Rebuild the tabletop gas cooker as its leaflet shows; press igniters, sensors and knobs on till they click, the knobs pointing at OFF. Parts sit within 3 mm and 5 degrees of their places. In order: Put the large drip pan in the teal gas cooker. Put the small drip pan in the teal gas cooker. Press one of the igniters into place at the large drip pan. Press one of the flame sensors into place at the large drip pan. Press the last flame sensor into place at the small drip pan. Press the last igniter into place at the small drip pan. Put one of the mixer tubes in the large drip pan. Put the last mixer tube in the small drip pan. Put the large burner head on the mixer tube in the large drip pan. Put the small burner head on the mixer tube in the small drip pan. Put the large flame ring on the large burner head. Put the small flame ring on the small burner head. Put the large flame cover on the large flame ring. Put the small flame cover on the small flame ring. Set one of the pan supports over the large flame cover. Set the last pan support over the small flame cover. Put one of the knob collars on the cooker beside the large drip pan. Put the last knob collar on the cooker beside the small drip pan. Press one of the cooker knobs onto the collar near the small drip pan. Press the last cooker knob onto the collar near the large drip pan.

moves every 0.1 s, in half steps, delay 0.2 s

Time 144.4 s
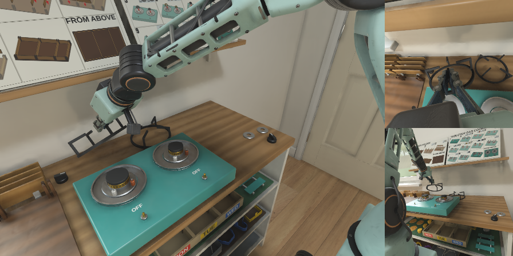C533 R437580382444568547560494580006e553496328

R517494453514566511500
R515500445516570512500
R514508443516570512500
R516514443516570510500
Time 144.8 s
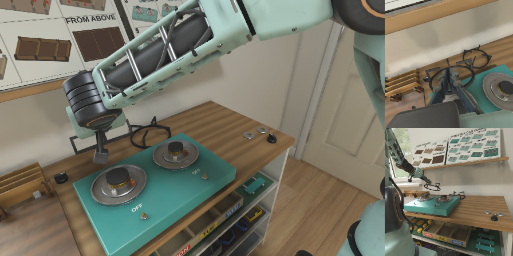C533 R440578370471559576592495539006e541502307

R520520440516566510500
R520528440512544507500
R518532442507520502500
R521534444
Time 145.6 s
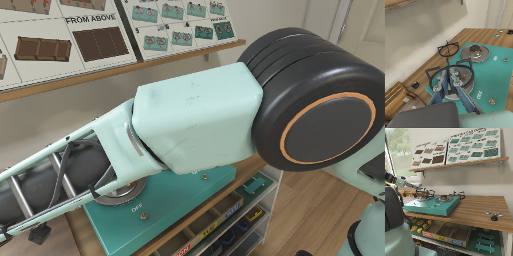C533 R447590347505549587600501493007e524520292

R502530493
R501518498
hold
hold
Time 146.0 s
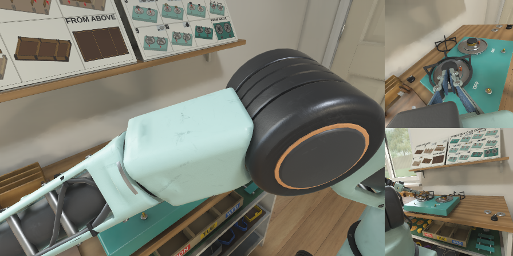C533 R448598343506549587600500493006e522524289

hold
hold
R500502500500502500500
R501506502
R502510499
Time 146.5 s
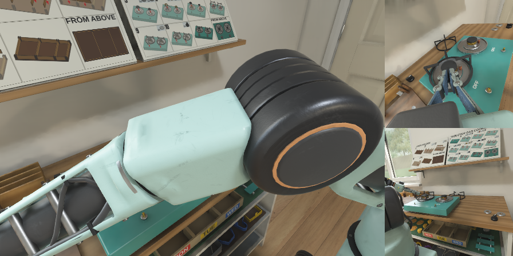C533 R448598343506550587600500493006e522524289

R502510499
R501514498
R501514498
R501510498
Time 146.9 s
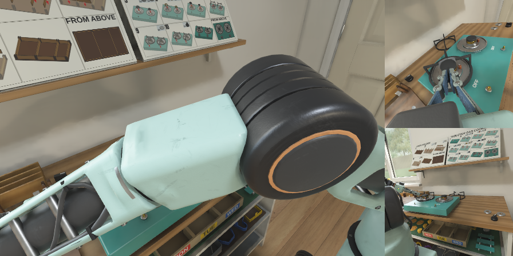C533 R448600343507550587600501492006e522525289

hold
hold
hold
R500500500500502500500
hold
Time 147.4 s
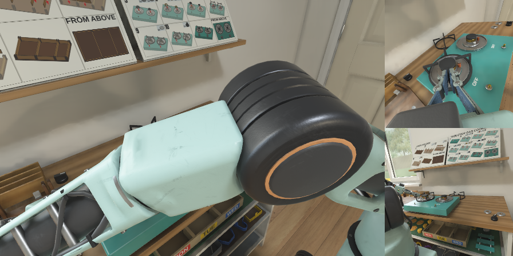C533 R449602342507550587600500492006e521526289

hold
hold
R499502502500500500514
R499502502500500500509
hold
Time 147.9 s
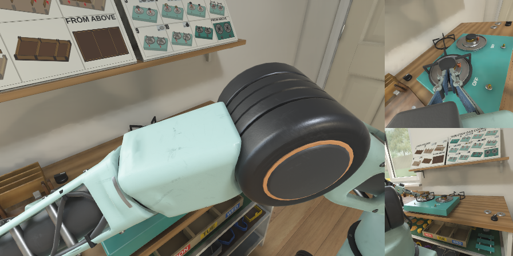C533 R449602342507549587600500491006e521527289

hold
hold
hold
R499476498
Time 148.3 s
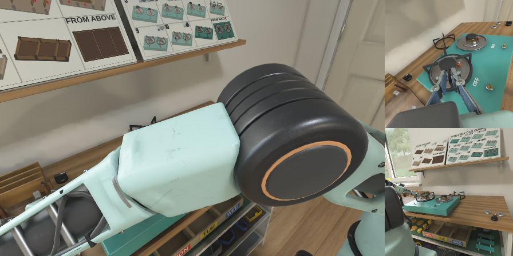C533 R448603343507549587600500491015e521527289

R498454501
R500446515
R502456533498500501500
R505470559494500502500
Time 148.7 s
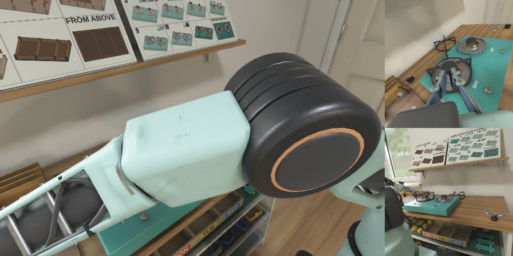C533 R448596343507550587600500492015e522525289

R506484584492500500506e511472551
R511496599492502500500
R511504605490502501500
R510514603490500501500
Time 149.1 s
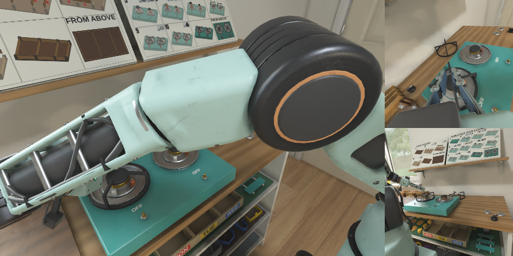C533 R449590358507553584600500491019e525519296

R509518606490500501500
R509524606490500501500
R507528607490500503500
R506528605490502503500
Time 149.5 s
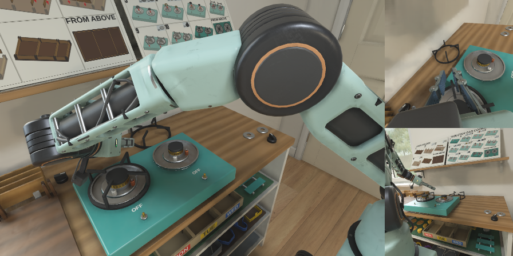C533 R452594384508561579599500490021e525517312

R506528605490502501500
R506530605490500501500
R506532603490498503500
R505530586492500502500
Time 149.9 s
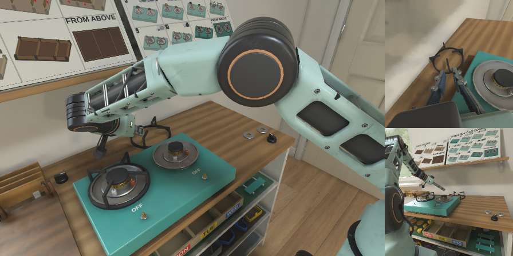C533 R453600404509566575599500488021e524521322

R504524561494500502500
R500520534
R502516514
R501508502
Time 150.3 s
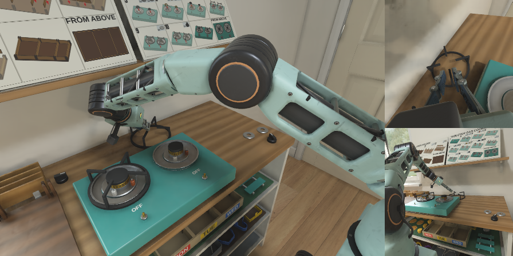C533 R454607422508570571599500488021e523529335

R500502500
hold
R500500500
hold
hold
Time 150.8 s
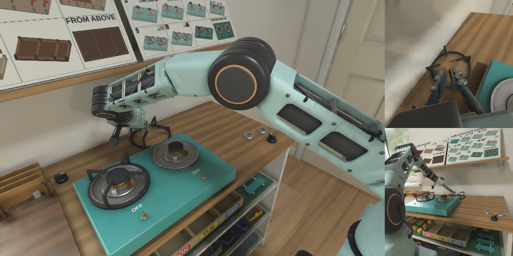C533 R454608422508570571599501489021e522529335

R500516500
R502530499498498501500
R502534499
R502524499500500500500
R499514498
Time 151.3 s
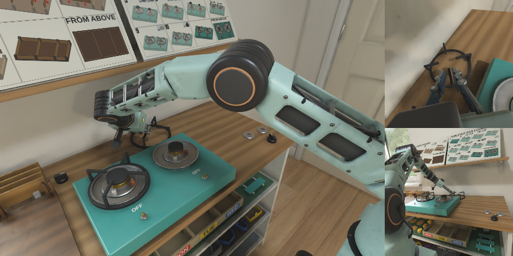C533 R454612422507571571599501489021e522530335

R499506498500500500478
hold
hold
hold
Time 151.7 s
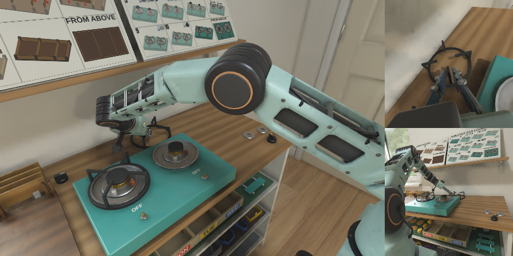C533 R454615422507570571599501489019e521531335

R500500500
hold
hold
hold
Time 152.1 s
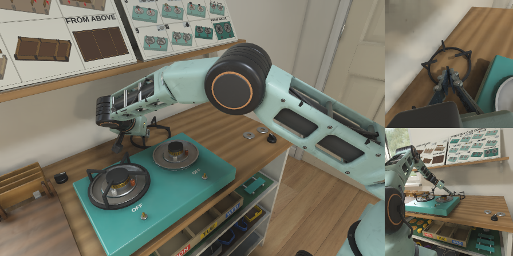C533 R454615422507570571599501489006e521531335

hold
R499482498
R501462496
R511442486
R518440478e526452488
R514460483
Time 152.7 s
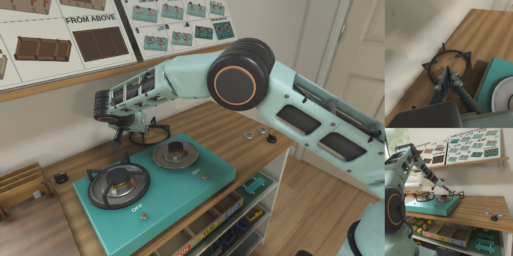C533 R455610421507571570599501489007e522530335

hold
hold
hold
R501476498
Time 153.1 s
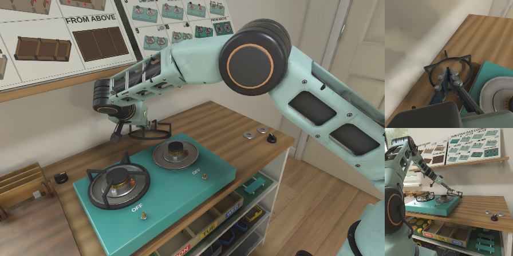C533 R457603418507570571599501489006e526523333

R505454490502500499500
R517440472506500500500
R530440453512500498500
R541448435516500497500
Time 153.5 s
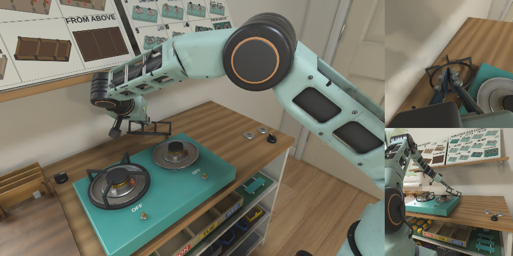C533 R459596416507569572599501489007e529517330

R548460423518500497500
R552474416520500496500
R553484417518502497500
R553496419518502497500
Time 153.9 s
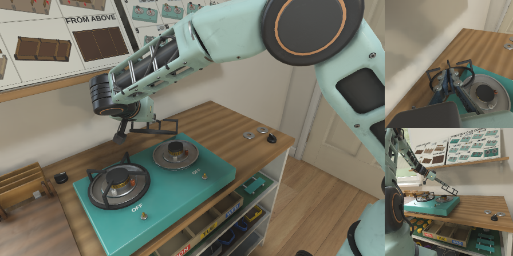C533 R467587402507561579600501491006e535508320

R553504419518502497500
R551512420518500497500
R548520429516500497500
R535532448511502497500
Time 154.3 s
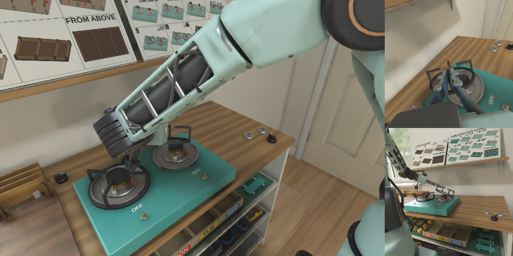C533 R479587384507549587600501491006e542501307

R521540466506502498500
R508540485502502499500
R505532496
R500518500
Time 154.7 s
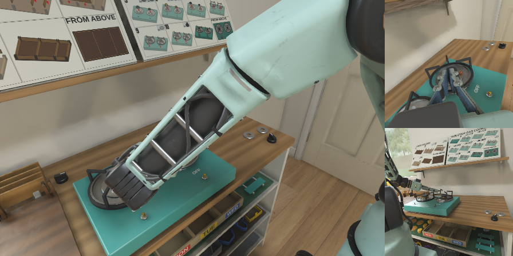C533 R485594374507542591600501492006e541501299

hold
hold
hold
hold
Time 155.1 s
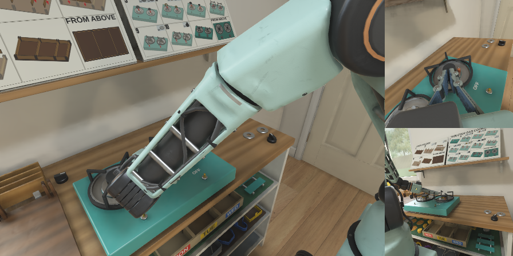C533 R485597374508542590600500491006e539503299

R499500502
R500502506
R500508506
R501514502
R499518498
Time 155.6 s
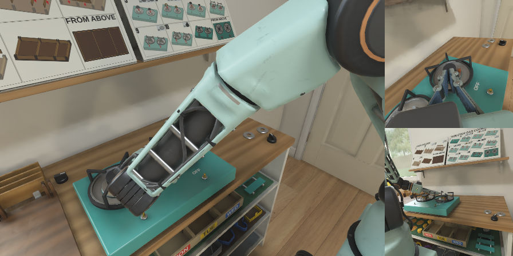C533 R485598375508542590600500491006e539504299

R501516496
R500518494
R500522494
R499510498
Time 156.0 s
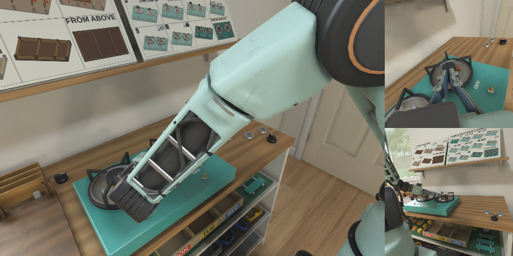C533 R485601375508541591600501491006e537505299

hold
hold
hold
R501506496498500499514
R501506496498500499509
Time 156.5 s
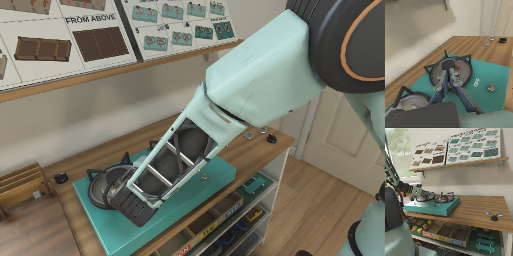C533 R485602374508541591600501491006e535507298

hold
hold
hold
hold
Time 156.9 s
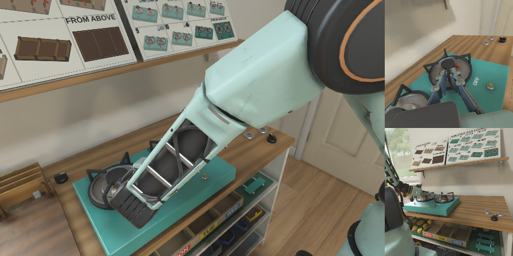C533 R485603374508542590600500491015e535507298

R500486500
R500472500
R502464501498500501500
R506462507496498499500
R521466521491494497500
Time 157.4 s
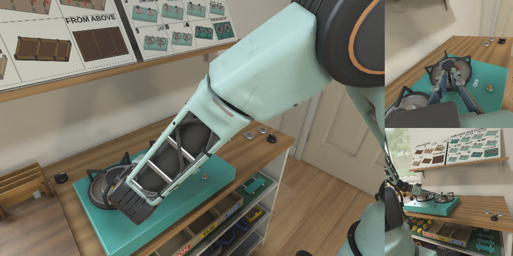C533 R485600374508542590600500491015e537505299

R538474535484490494540
R554480548477486492540
R563484556472482492540
R568490561468480491534
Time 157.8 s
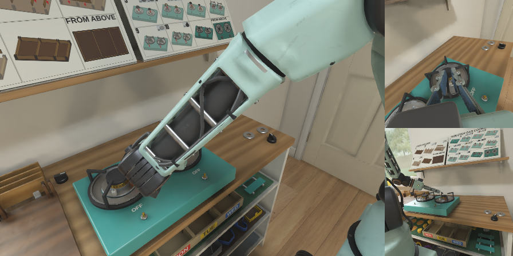C533 R490593378505549587600497496017e547497303

R568496561468480491500
R568504559468480491500
R570510558468480491500
R568516561470482490500
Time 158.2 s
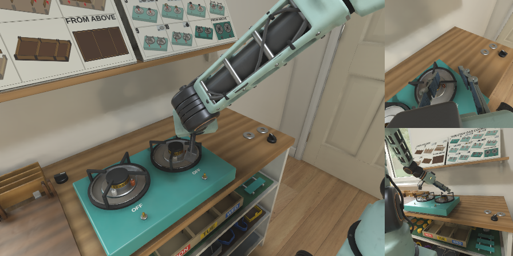C533 R504591391497567574599491512059e568487311

R568520561470482490500
R566526560472480490500
R570534560472480490500
R570540558470480490500
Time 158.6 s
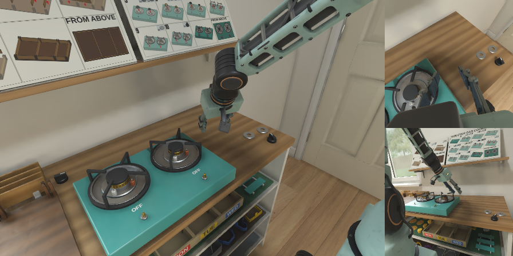C533 R519594404493583555595489528059e577485317

R574542559470480490500
R574544559470478490500
R570548558468478491500
R568550561468480491500
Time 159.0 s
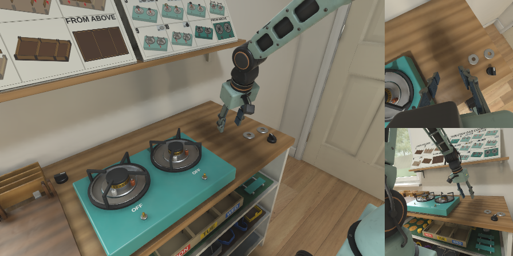C533 R537603419494595532588491546059e576489335

R566550560471480492500
R557544550477482492500
R545540539481486493500
R528534523488492495500
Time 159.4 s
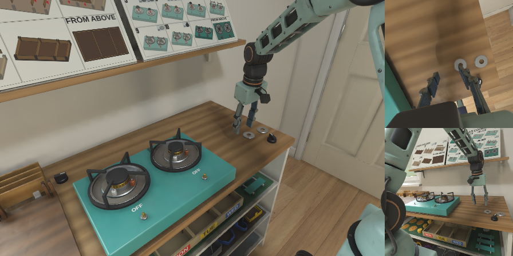C533 R550613431496599510581497559059e576497352

R514528511
R502514501
hold
hold
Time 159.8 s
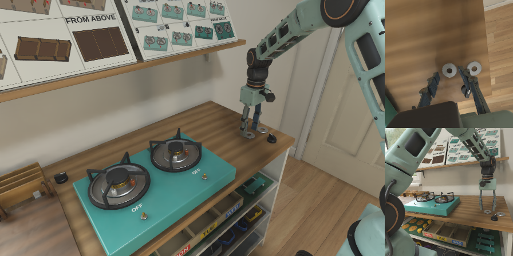C533 R557621436499600499576501565059e576505364

R500500500
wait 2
R500506500
R500512500
R500514500
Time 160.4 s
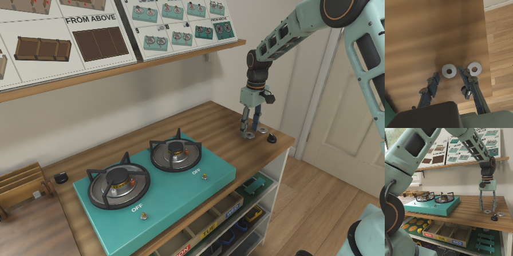C533 R557621436499600500576500565059e576505364

R501512502
hold
R500502500500500500460
R500502500500500500460
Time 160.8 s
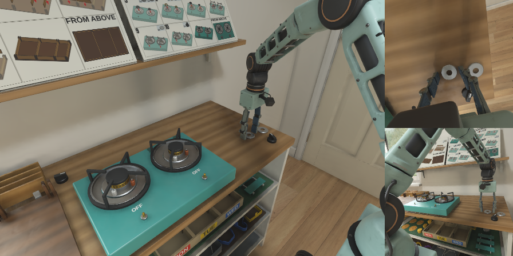C533 R557624437499600500576500565059e576507365

R500504500500500500460
R501504502500500500460
R501504502500500500490
R501504502500500500490
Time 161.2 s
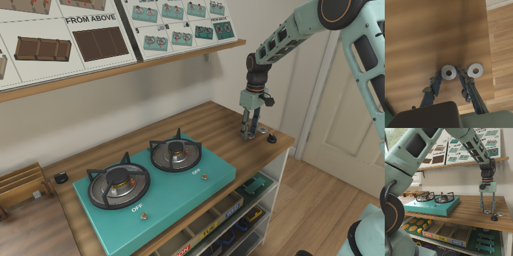C533 R557624437499600500576500564047e576507365

R500504500500500500490
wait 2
R501486502
R498466501
R488448489
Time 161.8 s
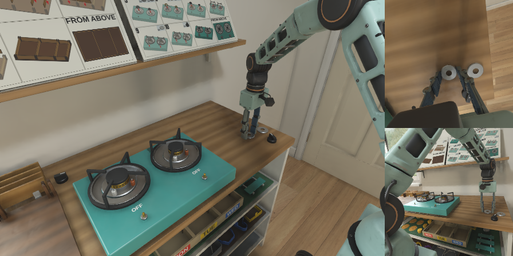C533 R557624437499600500576500564046e576507365

R483446478
R487466485
R496488495
hold
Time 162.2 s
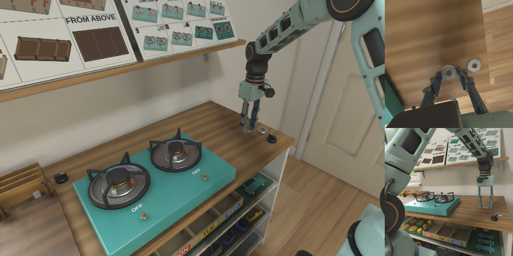C533 R555613434499600501576500564046e576502360

hold
R492482488
R481462472
R462450451
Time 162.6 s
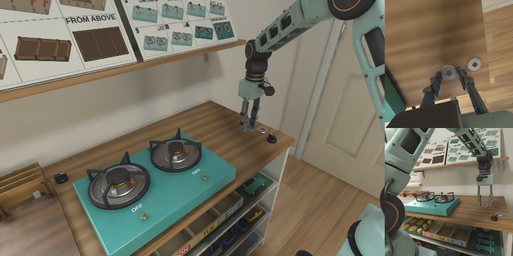C533 R555613434499600500576500564046e576502359

R447452434
R433462422
R429474417
R431480414
